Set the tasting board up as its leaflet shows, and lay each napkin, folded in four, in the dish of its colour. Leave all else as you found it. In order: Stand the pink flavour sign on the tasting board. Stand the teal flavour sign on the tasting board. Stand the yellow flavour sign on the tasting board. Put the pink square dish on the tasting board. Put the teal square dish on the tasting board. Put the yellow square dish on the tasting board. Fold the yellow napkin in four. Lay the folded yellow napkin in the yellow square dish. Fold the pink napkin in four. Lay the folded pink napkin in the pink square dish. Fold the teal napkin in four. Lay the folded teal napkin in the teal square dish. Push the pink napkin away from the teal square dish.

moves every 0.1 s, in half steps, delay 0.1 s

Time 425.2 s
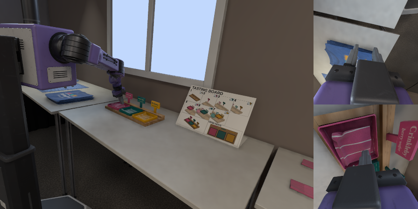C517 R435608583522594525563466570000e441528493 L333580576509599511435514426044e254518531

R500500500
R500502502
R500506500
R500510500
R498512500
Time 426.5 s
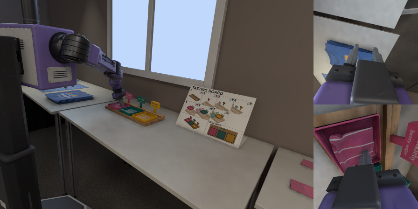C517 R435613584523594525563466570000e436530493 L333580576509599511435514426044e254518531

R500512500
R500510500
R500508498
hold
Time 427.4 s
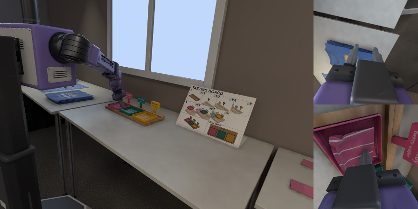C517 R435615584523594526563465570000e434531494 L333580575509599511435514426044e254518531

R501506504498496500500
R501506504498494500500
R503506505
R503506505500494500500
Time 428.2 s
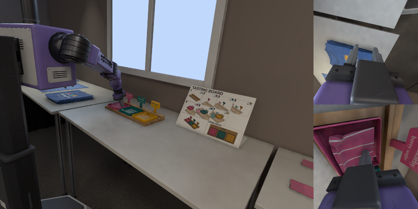C517 R435615586521594527558466574000e432532494 L333580575509599511435514426044e254518531

R506506507
R505506505500496500500
R503506505500496500500
R503506503
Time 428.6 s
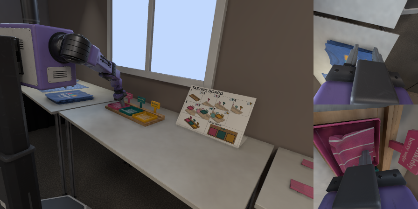C517 R436615587520594527556466576000e430532494 L333580575509599511435514426044e254518531

hold
hold
hold
R502502500
R502498500
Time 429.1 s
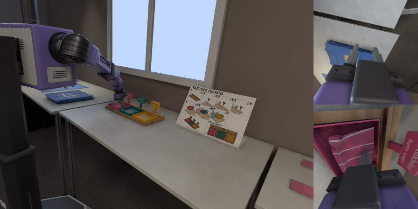C517 R436615587520594528555466576000e428532495 L333580575509599511435514426044e254518531

R500490500
R500482498500500500514
R495474497500500500506e540490496
R492470493500502500508e540490494
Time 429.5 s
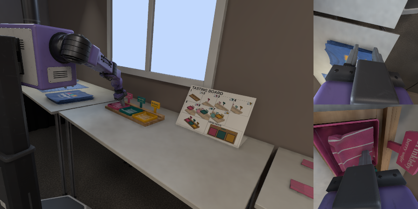C517 R436614587520594527555466576000e432531494 L333580576509599511435514426044e254518531

R490470492e536488494
R492468493500502500504e532484495
R490470492500502500500
R488472492498502502506
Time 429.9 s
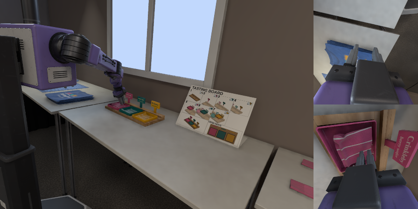C517 R435608586521594528555465576010e438529494 L333580576509599511435514426044e254518531

R488474490498504502500
R488476490497504503506
R487476488
R485476489497502503506
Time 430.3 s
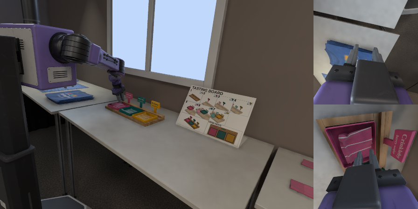C517 R433604585520594527557466575022e442526493 L333580576509599511435514426044e254518531

R486476491
R488478492498504502500
R492482491
R492486493498502500500
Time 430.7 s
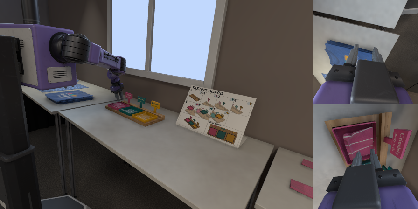C517 R430600583519595525558468575028e444524493 L333580576509599511435514426044e254518531

hold
R498496498498500500505
hold
hold
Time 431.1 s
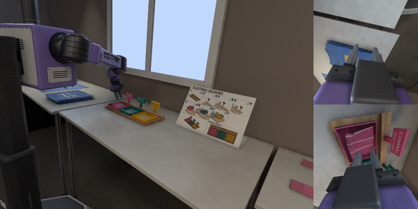C517 R429598583519595524559469574028e445523493 L333580576509599511435514426044e254518531

R498500500500500500497
hold
hold
hold
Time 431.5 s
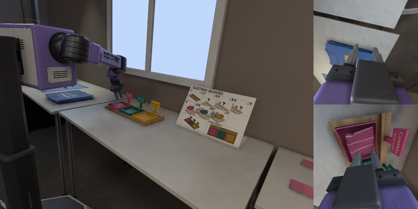C517 R429598583519595524559469574030e445523493 L333580576509599511435514426044e254518531

R500494490498500500504 L500500500500500500505
R497486476498500500515 L500500500500500500509
R495474456497498503500e551488479
R491466440493498504512e562484473 L500500498500500500505
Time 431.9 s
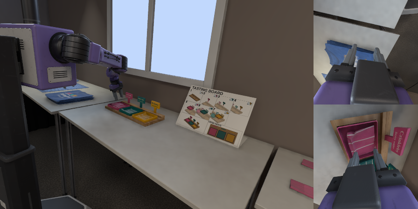C517 R429597581519595523559470575045e446522493 L333580576509599511435514426053e254518531

R491456428491496506500e565478470
R492452422489496504510e565470468 L502500498500500500505
R490450414489496506500e564468464
R489456408489498504506e560470463 L500500500500500500504
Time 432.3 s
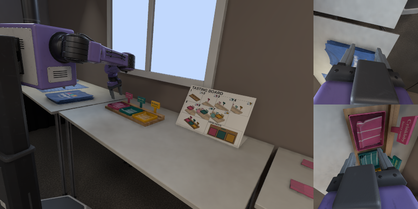C517 R427589569516597520558475577067e457518487 L333580576509599511435514426063e254518530

R485462403489498506500e557472459
R485470401489496506505e551476461 L500500500500500500505
R487476399489496506500e548482457
R489480398489496506504 L500500500500500500504
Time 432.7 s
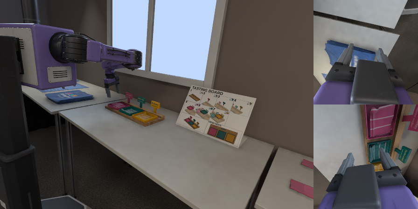C517 R424584554513598515558480579078e467514480 L333580576509599510435514426072e254518531

R489482398487496507500
R489484398488494509503e539486455 L500500498500500500505
R487484399490494508500e537490453
R486484397490496508504e537490451 L500500500500500500504
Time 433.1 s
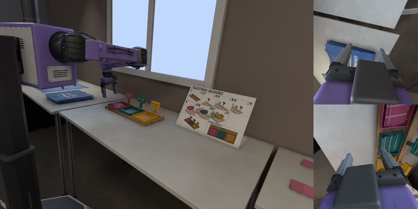C517 R422580535508599509556488582085e475510472 L333580576509599510435514426081e254517531

R486484397489496506500e535488452
R489486398489496506504e531488453 L500500500500500500505
R488486404489496506500e527488455
R488488413491496506500e522494459 L500500500500500500504
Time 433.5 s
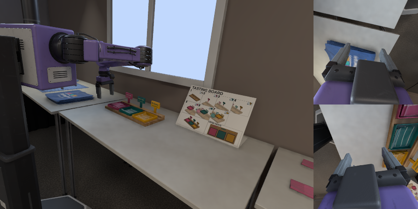C517 R419577518503600505554494584093e481509464 L333580576509599510435514426090e254518531

R489490429491496504500
R491492449
R496498470
R497498486498500502500 L500500500
